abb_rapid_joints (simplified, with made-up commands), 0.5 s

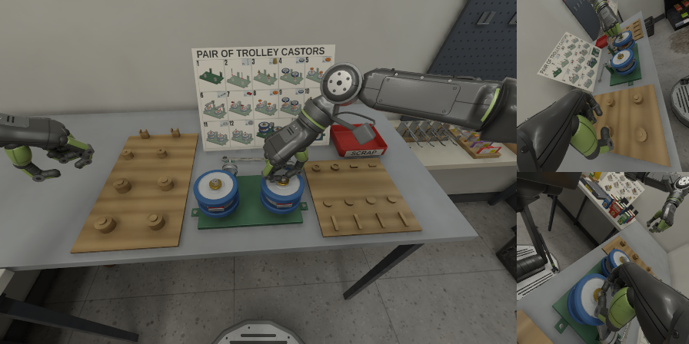R joints 101 36 -101 97 129 -63 -58, 419 -53 109, -1 -1 -100, -32 95 -1, 2, tips 18 34 106, 18 57 108, 7 45 63, -10 42 56, -22 41 51. L joints 71 89 -55 107 117 -74 -38, 388 369 167, 1 0 -100, -56 83 -1, 13, tips 18 -27 106, 17 -67 107, 6 -44 75, -10 -40 66, -22 -39 59. Torso joints 380. Base. Head 0 48. Camera 101 1 489, 67 0 -75, 0 -100 0
T_ROB_R: MoveAbsJ [101.1,35.9,-100.6,97.3,129.1,-62.7,-57.5], v10, fine, tool0;
T_ROB_R: g_MoveTo 1.7;
T_ROB_R: Set_thumb [17.6,34.2,105.6];
T_ROB_R: Set_index [18.4,57.1,107.8];
T_ROB_R: Set_middle [6.6,44.8,62.5];
T_ROB_R: Set_ring [-10.3,42.1,56.3];
T_ROB_R: Set_little [-21.8,41.3,51.1];
T_ROB_L: MoveAbsJ [71.0,89.2,-55.2,107.4,116.8,-74.5,-37.6], v10, fine, tool0;
T_ROB_L: g_MoveTo 13.1;
T_ROB_L: Set_thumb [17.6,-27.1,105.9];
T_ROB_L: Set_index [17.5,-66.7,107.4];
T_ROB_L: Set_middle [6.3,-43.6,74.6];
T_ROB_L: Set_ring [-10.1,-40.2,65.7];
T_ROB_L: Set_little [-21.5,-38.9,59.5];
Set_torso [379.8];
Set_base [0.0,0.0,0.0];
Set_head [0.1,48.1];

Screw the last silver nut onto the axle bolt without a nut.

T_ROB_R: MoveAbsJ [120.5,38.9,-122.1,116.6,103.5,-32.6,4.5], v200, fine, tool0;
T_ROB_R: g_MoveTo 0.0;
T_ROB_R: Set_thumb [18.1,38.2,103.7];
T_ROB_R: Set_index [19.6,51.5,104.3];
T_ROB_R: Set_middle [6.6,44.6,62.5];
T_ROB_R: Set_ring [-10.3,43.5,55.6];
T_ROB_R: Set_little [-21.6,42.0,51.2];
T_ROB_L: MoveAbsJ [71.1,89.0,-55.1,107.2,116.7,-74.7,-37.6], v10, fine, tool0;
T_ROB_L: g_MoveTo 13.2;
T_ROB_L: Set_thumb [17.7,-27.0,105.9];
T_ROB_L: Set_index [17.4,-66.8,107.4];
T_ROB_L: Set_middle [6.3,-43.6,74.7];
T_ROB_L: Set_ring [-10.2,-40.2,65.2];
T_ROB_L: Set_little [-21.6,-39.0,60.0];
Set_base [0.0,-0.1,0.0];
Set_head [0.2,48.0];
